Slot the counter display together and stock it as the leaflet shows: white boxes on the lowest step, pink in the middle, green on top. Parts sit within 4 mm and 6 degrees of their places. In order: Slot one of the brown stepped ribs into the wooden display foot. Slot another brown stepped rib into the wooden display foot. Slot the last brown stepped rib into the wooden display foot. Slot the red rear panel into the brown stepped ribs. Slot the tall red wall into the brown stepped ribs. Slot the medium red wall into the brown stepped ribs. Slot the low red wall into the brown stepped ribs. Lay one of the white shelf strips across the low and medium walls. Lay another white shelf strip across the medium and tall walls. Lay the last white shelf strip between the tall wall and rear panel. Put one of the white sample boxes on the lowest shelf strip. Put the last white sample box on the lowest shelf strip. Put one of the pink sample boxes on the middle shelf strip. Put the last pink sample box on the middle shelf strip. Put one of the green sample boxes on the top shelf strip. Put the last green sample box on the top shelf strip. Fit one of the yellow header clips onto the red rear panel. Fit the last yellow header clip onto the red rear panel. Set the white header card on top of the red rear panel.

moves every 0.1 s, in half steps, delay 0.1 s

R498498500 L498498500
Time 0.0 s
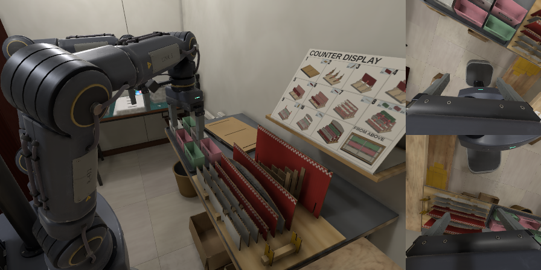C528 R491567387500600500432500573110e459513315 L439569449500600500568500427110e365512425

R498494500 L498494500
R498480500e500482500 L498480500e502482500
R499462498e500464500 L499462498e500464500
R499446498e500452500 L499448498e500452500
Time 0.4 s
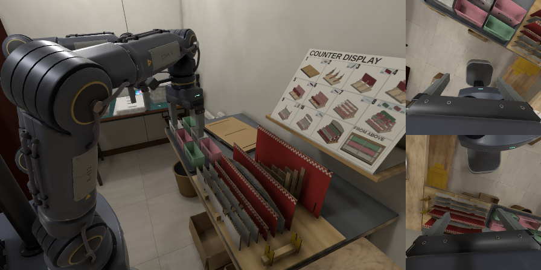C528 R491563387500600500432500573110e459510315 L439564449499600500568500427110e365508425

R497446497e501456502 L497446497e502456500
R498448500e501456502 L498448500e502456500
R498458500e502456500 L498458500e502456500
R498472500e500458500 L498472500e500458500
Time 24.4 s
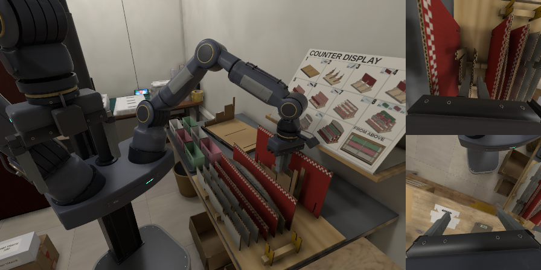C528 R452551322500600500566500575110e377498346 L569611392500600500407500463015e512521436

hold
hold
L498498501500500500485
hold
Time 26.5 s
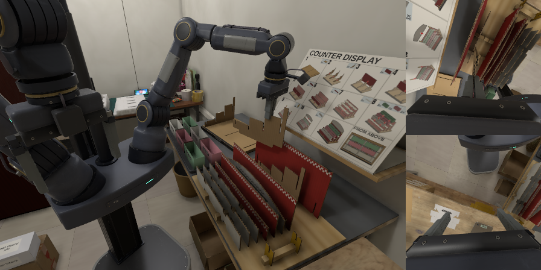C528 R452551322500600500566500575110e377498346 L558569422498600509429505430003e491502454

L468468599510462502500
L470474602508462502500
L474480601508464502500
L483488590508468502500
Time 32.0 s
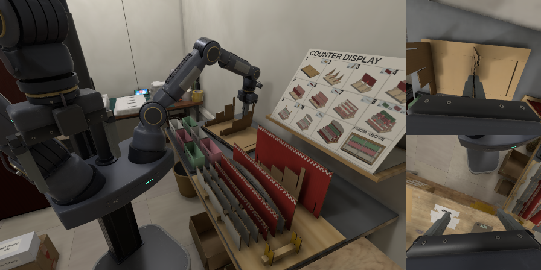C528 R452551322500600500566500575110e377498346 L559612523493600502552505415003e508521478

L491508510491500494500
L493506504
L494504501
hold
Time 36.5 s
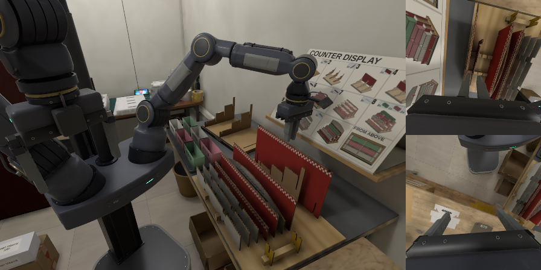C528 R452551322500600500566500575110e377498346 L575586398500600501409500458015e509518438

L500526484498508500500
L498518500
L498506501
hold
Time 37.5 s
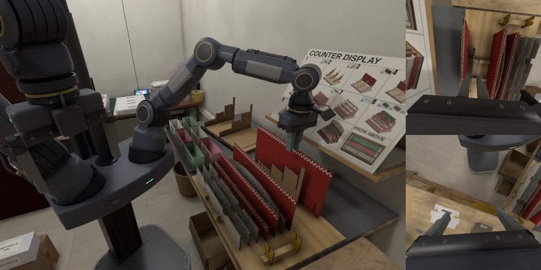C528 R452551322500600500566500575110e377498346 L575590395500600500407500463015e510519437

hold
L498518500
L498540500
L500558502
L499564504
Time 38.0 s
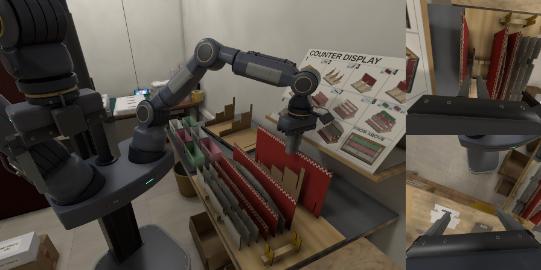C528 R452551322500600500566500575110e377498346 L575596395500600500407500463015e512520437

L497566503
L498564501
L498552501
L500540502
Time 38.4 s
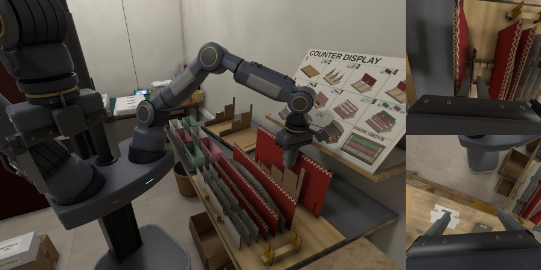C528 R452551322500600500566500575110e377498346 L576609395500600500407500463015e514524436

L498522501
hold
L498498501
L498496501500500498485
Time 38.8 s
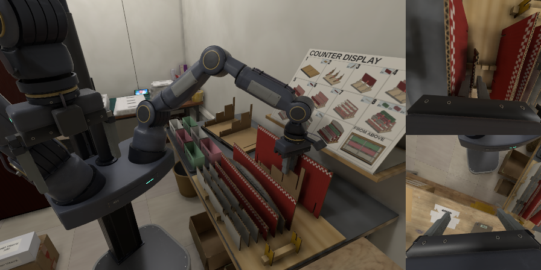C528 R452551322500600500566500575110e377498346 L576613395500600500407500463015e515525436

L498498501
hold
hold
hold
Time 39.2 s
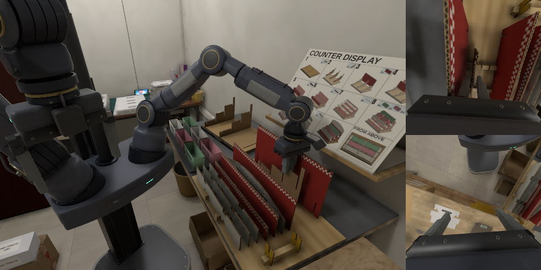C528 R452551322500600500566500575110e377498346 L576613395501600501407501463005e515524436

hold
hold
hold
L498474500
L498448500
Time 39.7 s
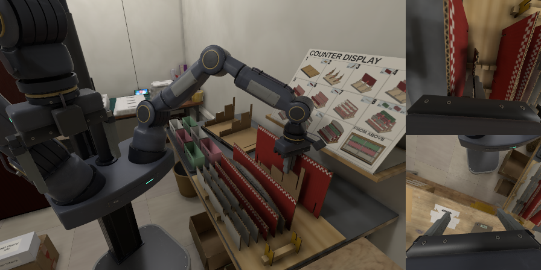C528 R452551322500600500566500575110e377498346 L576612395501600501407501463003e515524436

L495420503500498500500
L491406512500496502500
L479396528501490504500
L467396545505482505500
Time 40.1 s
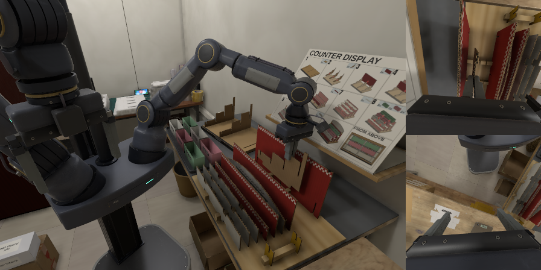C528 R452551322500600500566500575110e377498346 L574594397500600500408500460003e510518439

L454410563506476508500
L445422577506470510500
L440440587505466512500
L438452594505462512500
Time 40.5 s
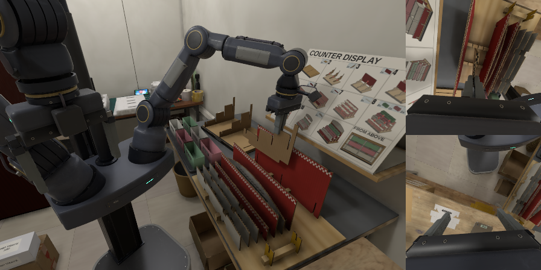C528 R452551322500600500566500575110e377498346 L564578412493600504419497442003e500508448

L438464594505460514500
L440472597503458513500
L445480594503460513500
L449486595501460513500
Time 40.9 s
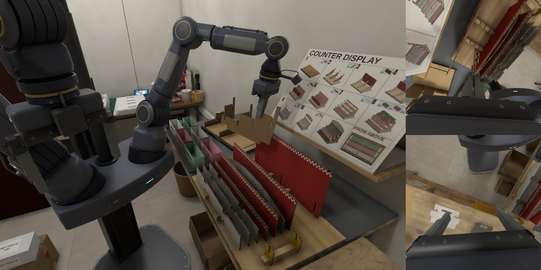C528 R452551322500600500566500575110e377498346 L552572431484599502439492421003e489502459

L459492595502462511500
L467496597500460510500
L475500597498460508500
L483502597497460505500
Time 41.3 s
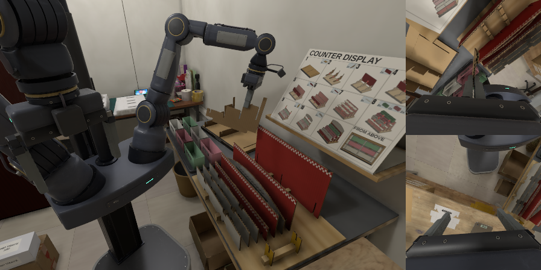C528 R452551322500600500566500575110e377498346 L545571451477597496464488407003e482500466

L495502581498466501500
L504502563500472502500
L504502534500484500500
L501500513
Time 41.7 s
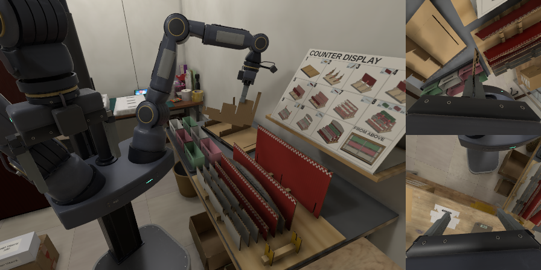C528 R452551322500600500566500575110e377498346 L545572464477597490484486402003e481500468

hold
hold
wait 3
L498498500
hold
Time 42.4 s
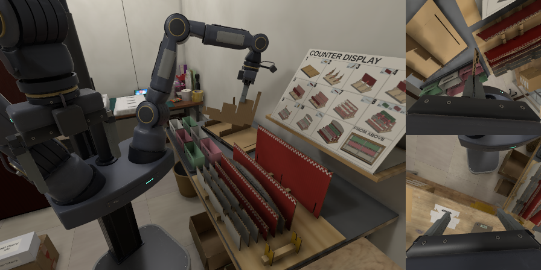C528 R452551322500600500566500575110e377498346 L545572464478597490483486402003e481500468

hold
L507504520500490500500
L520508544499480498500
L539518563497470495500
L553526570498464491500
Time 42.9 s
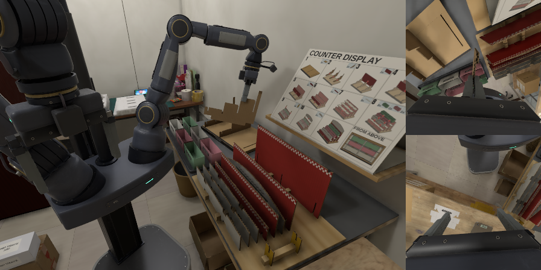C528 R452551322500600500566500575110e377498346 L549573471480597487495485401003e485501468

L561534570498460489500
L563538562499460487500
L563544556499460485500
L558550549499462485500
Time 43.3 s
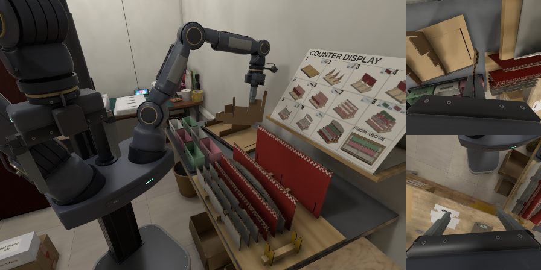C528 R452551322500600500566500575110e377498346 L562582484492598482522484404003e495507469

L557562544499460485500
L554574540499460485500
L544584531501466488500
L531590524502474490500
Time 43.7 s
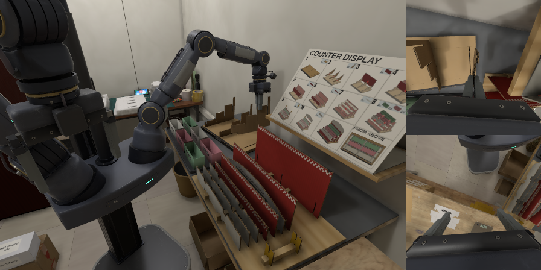C528 R452551322500600500566500575110e377498346 L574597493506598481545481413003e504514471

L518578512502484492500
L505558503501492496500
L498528500
hold
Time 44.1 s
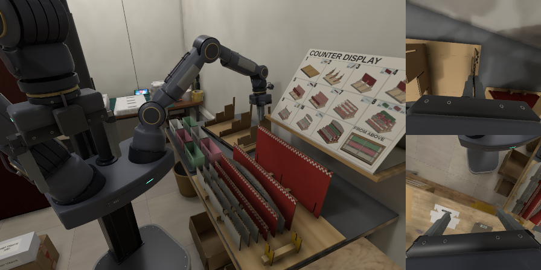C528 R452551322500600500566500575110e377498346 L576609495510598483551480416003e508518471

hold
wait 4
L498496500
hold
hold
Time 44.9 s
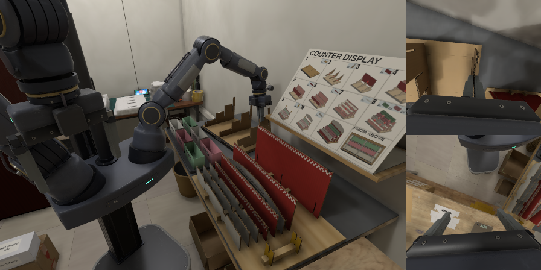C528 R452551322500600500566500575110e377498346 L576609494510598483551480416003e508518471

L496498499
hold
L498504500
L500512500500500498500
L500512500
L498506500
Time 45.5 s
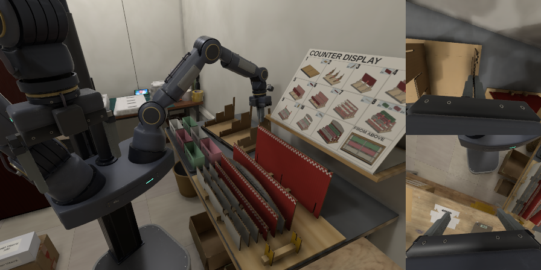C528 R452551322500600500566500575110e377498346 L576611494510598483551480416003e508519471

L498506501
L495504505
L492502508
L491502512
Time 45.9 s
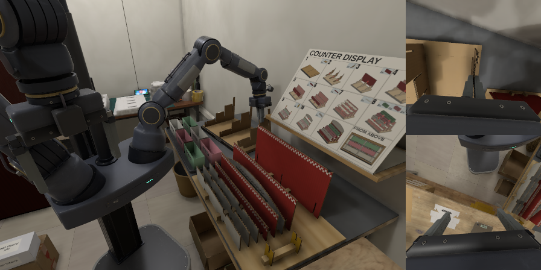C528 R452551322500600500566500575110e377498346 L576611495511598482550479416003e508519472

L489502514
L490500514
L491498510504500501500
L495500505507500504500
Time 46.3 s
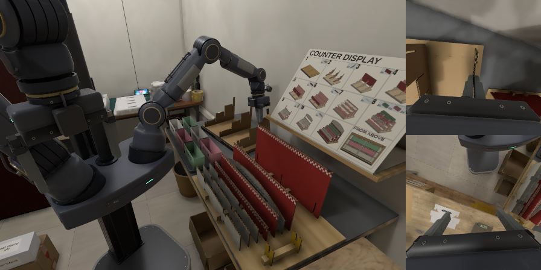C528 R452551322500600500566500575110e377498346 L575611496511598481550478416003e508518473

L501500496515500508500
L506502485521500513500
L509506480523500514500
L509508480522500511500
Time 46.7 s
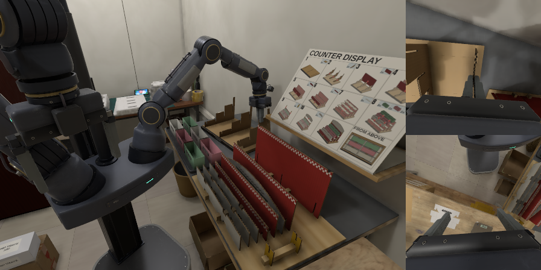C528 R452551322500600500566500575110e377498346 L577611494506599490551489415003e510519467

L508508485515500508500
L505508489511500507500
L502508492
L499506496
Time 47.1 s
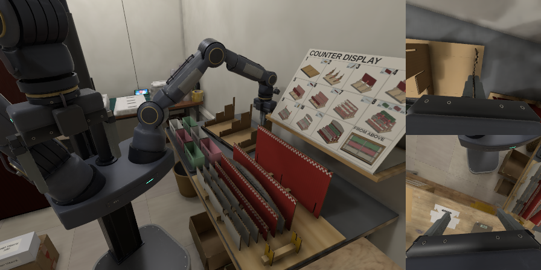C528 R452551322500600500566500575110e377498346 L578614491500600500552500415003e513521463

hold
L496500499
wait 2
L496500499500500500514
L496500499500500500512
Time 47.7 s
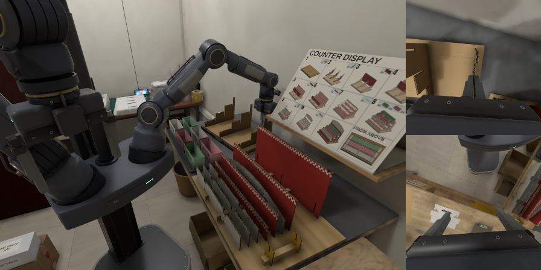C528 R452551322500600500566500575110e377498346 L579614491500600500552500414003e513522463

hold
hold
L498498500
hold
hold
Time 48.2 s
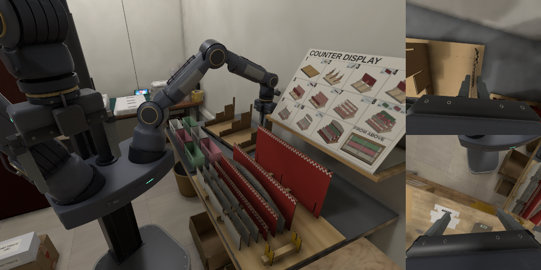C528 R452551322500600500566500575110e377498346 L578614491499600500552501414015e513522463

hold
L498478500
L496458499500502500500
L491442494500508500500
L483438486500516500500
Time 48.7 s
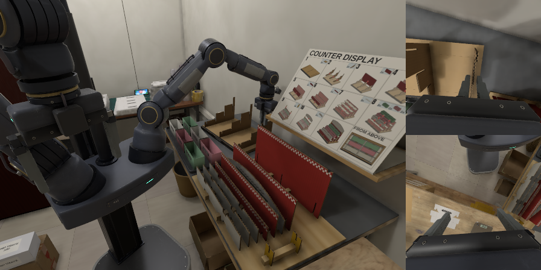C528 R452551322500600500566500575110e377498346 L578609490499600500551501414015e511519463

L475426474500526500500
L472414462500534500500
L471408456500538500500
L474410453500540500500
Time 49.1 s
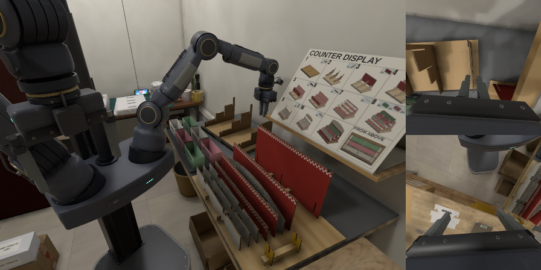C528 R452551322500600500566500575110e377498346 L574594484500600501533501406015e501510462

L477418451500540502500
L482422446500540502500
L486426439500540500500
L487430433500540500500
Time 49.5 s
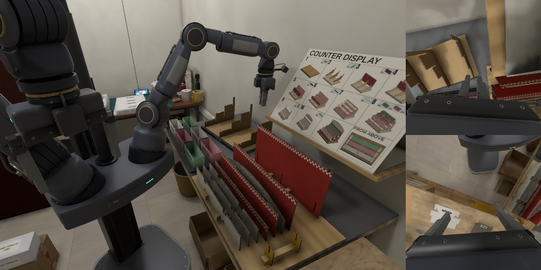C528 R452551322500600500566500575110e377498346 L570577474499600501505501400015e493504462

L490438428500540500500
L498444421500540500500
L503458417499538498500
L509472412499538498500
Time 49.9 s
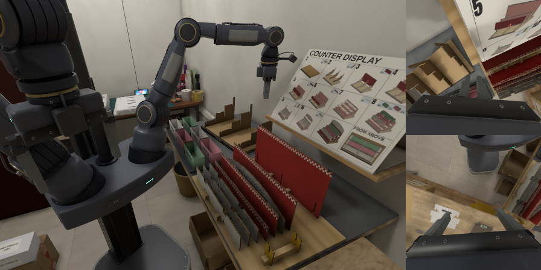C528 R452551322500600500566500575110e377498346 L570565459500600501477501403015e491503460

L509484410498540500500
L513494413500540500500
L515506413500540500500
L516516415500540500500
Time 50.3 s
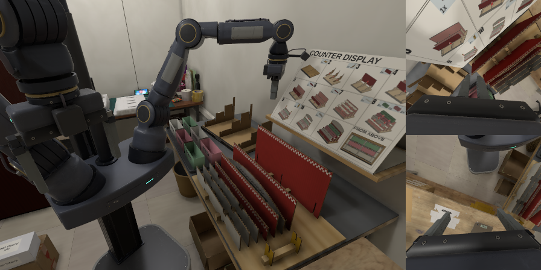C528 R452551322500600500566500575110e377498346 L573562440501600500450501413015e496505454

L515526419498540500500
L514534423499540498500
L512542425500540500500
L511548427500540500500
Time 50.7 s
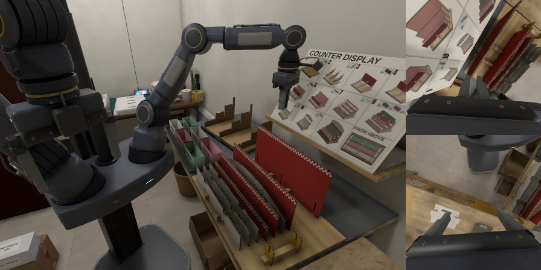C528 R452551322500600500566500575110e377498346 L576569424501600500428501431015e502509447

L511554427500540500500
L508554430500538500500
L507554438500534500500
L504550450500528500500
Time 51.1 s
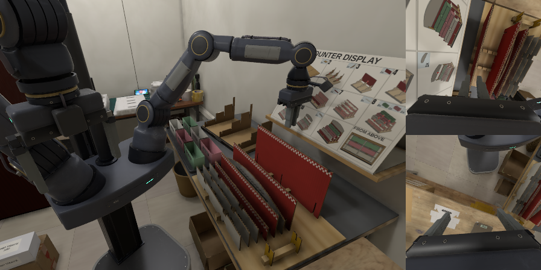C528 R452551322500600500566500575110e377498346 L579580409500600500412500453015e508516440

L503542472500516498500
L500534490
L498520500
hold
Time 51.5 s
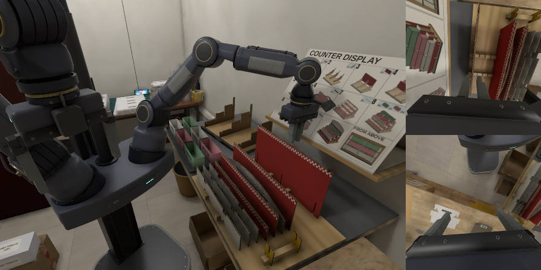C528 R452551322500600500566500575110e377498346 L580589403500600501407501463015e510518437

hold
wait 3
L500500502
hold
hold
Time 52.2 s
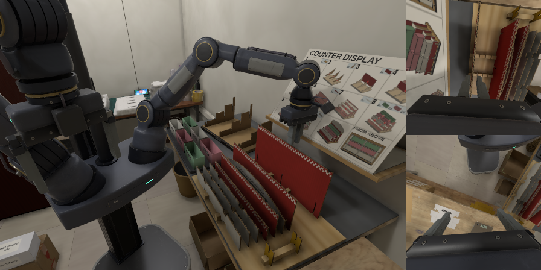C528 R452551322500600500566500575110e377498346 L580589403501600500407501462015e510518437

hold
L498522501
L498544501
L498556501
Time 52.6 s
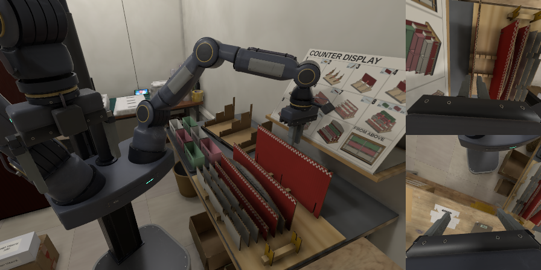C528 R451551322500600500566500575110e377498346 L580592403501600500407501462015e510519437

L498548500500502500500
L498530500
hold
hold
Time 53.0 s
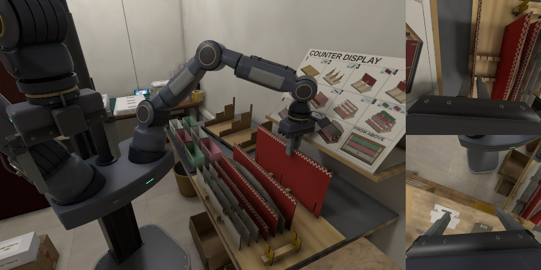C528 R452551322500600500566500575110e377498346 L580601403500600500407501463015e512520437

L496496501500500500485
hold
hold
hold
